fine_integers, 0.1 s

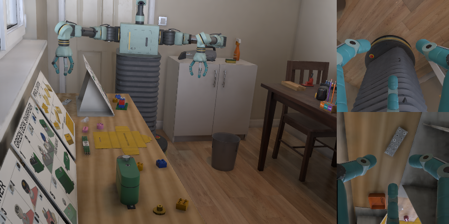R 586 -449 182, -1 0 -100, 22 98 0, 55, tips 0 -36 147, 31 18 147, -31 18 146. L 331 394 156, 0 0 -100, 99 -11 0, 76, tips 0 46 147, 39 -23 147, -40 -23 146. Base. Camera 2674 -160 598, -95 15 -29, 13 99 7
58644,-44876,18195,-3403,-31145,-4,5520,0,-3596,14655,3062,1771,14679,-3066,1781,14639,33124,39429,15621,-23391,-20929,-11,7580,0,4621,14673,3929,-2274,14697,-3993,-2301,14633,0,0,0

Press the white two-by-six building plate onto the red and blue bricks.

59355,-44447,12463,-3411,-31170,-32,5540,0,-3549,14676,3096,1780,14686,-3088,1783,14646,33126,39454,15607,-23390,-20928,-2,7642,0,4573,14674,3954,-2300,14701,-3927,-2246,14696,-2,-1,0
